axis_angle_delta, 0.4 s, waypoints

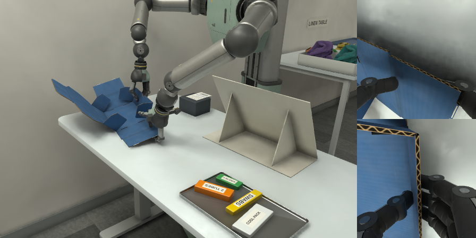R 477 -136 831, 8 9 -99, -99 -13 -9, 0, tips 0 -11 145, 23 5 145, 0 4 147, -23 4 147. L 491 153 778, 10 -54 -84, -14 83 -55, 40, tips 0 29 129, 23 -102 130, 0 -28 131, -23 -101 130. Base. Camera 822 1363 1361, -32 -87 -38, -94 34 2

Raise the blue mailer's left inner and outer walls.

right position: -0.9 -0.1 -1.4; rotation: 0.13 -0.99 0.01 5.4; thumb: 0.0 1.8 -0.9; index: 0.0 -0.8 -0.3; middle: 0.0 -1.2 -0.6; ring: 0.0 -1.3 -0.6
left position: 0.2 -0.1 0.2; rotation: 0.33 0.48 -0.81 0.6; gripper: 4.0; thumb: 0.0 0.0 0.0; index: 0.0 -0.3 -0.3; middle: 0.0 0.0 0.0; ring: 0.0 -0.2 -0.2
base: -0.1 0.0 0.0
